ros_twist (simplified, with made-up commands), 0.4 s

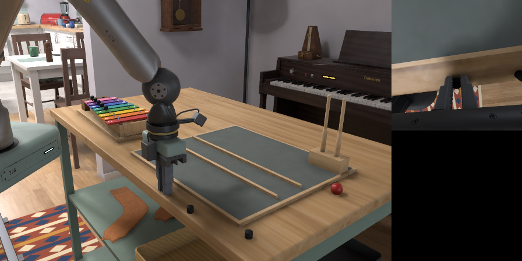R 529 -8 813, 1 0 -100, 75 -67 0, 12. Base. Camera 776 -671 1186, -24 91 -32, 97 26 0

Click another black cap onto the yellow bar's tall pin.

twist: {linear: {x: 0.000, y: 0.000, z: 0.017}, angular: {x: 0.00, y: 0.00, z: 0.00}}
gripper: {position: 0.000}
cmd_vel: {linear: {x: 0.000, y: 0.000}, angular: {z: 0.000}}
